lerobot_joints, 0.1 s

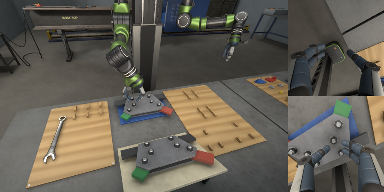R joints 13 7 79 38 -80 96, 520 -257 73, -1 -3 -100, -40 -92 3, 28, tips 0 -23 145, 12 22 146, -12 22 146. L joints 52 -6 108 40 -98 101, 348 452 165, -1 0 -100, 83 -56 0, 55, tips 0 37 146, 12 -35 146, -12 -36 146. Torso joints 843. Base. Camera 1049 -374 537, -73 24 -63, 29 96 4
{"right_j1.pos": 13.0, "right_j2.pos": 7.1, "right_j3.pos": 78.7, "right_j4.pos": 38.2, "right_j5.pos": -80.0, "right_j6.pos": 95.6, "right_grip.pos": 22, "right_thumb_x.pos": 0.0, "right_thumb_y.pos": -23.3, "right_thumb_z.pos": 145.4, "right_index_x.pos": 11.5, "right_index_y.pos": 21.9, "right_index_z.pos": 146.2, "right_middle_x.pos": -11.5, "right_middle_y.pos": 21.9, "right_middle_z.pos": 146.4, "left_j1.pos": 52.3, "left_j2.pos": -5.7, "left_j3.pos": 108.2, "left_j4.pos": 40.2, "left_j5.pos": -97.6, "left_j6.pos": 100.6, "left_grip.pos": 44, "left_thumb_x.pos": 0.0, "left_thumb_y.pos": 36.6, "left_thumb_z.pos": 145.7, "left_index_x.pos": 11.5, "left_index_y.pos": -35.0, "left_index_z.pos": 146.2, "left_middle_x.pos": -11.5, "left_middle_y.pos": -36.2, "left_middle_z.pos": 146.4, "t1.pos": 842.8, "forward.pos": 0.0, "left.pos": 0.0, "turn_left.pos": 0.0}

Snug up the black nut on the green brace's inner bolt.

{"right_j1.pos": 13.8, "right_j2.pos": 5.9, "right_j3.pos": 80.5, "right_j4.pos": 38.3, "right_j5.pos": -88.1, "right_j6.pos": 86.2, "right_grip.pos": 23, "right_thumb_x.pos": 0.0, "right_thumb_y.pos": -23.1, "right_thumb_z.pos": 145.3, "right_index_x.pos": 11.5, "right_index_y.pos": 22.3, "right_index_z.pos": 146.3, "right_middle_x.pos": -11.5, "right_middle_y.pos": 22.3, "right_middle_z.pos": 146.5, "left_j1.pos": 52.2, "left_j2.pos": -5.7, "left_j3.pos": 108.1, "left_j4.pos": 40.1, "left_j5.pos": -97.5, "left_j6.pos": 100.6, "left_grip.pos": 44, "left_thumb_x.pos": 0.0, "left_thumb_y.pos": 36.5, "left_thumb_z.pos": 145.7, "left_index_x.pos": 11.5, "left_index_y.pos": -35.3, "left_index_z.pos": 146.2, "left_middle_x.pos": -11.5, "left_middle_y.pos": -36.3, "left_middle_z.pos": 146.4, "t1.pos": 842.8, "forward.pos": -0.1, "left.pos": 0.1, "turn_left.pos": 0.0}
